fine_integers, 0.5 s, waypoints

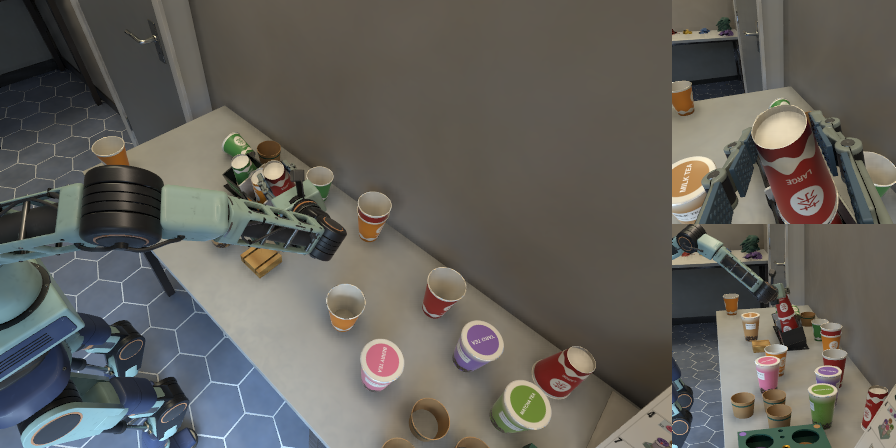R 598 -109 252, 33 91 -26, 93 -27 25, 57. Base. Camera 175 -659 915, 49 40 -78, 69 -72 6
59800,-10866,25192,-15661,-14338,-14466,5690,0,0,0

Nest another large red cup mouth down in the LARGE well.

62135,-10784,16467,-15672,-14476,-14368,6201,-3,14,0
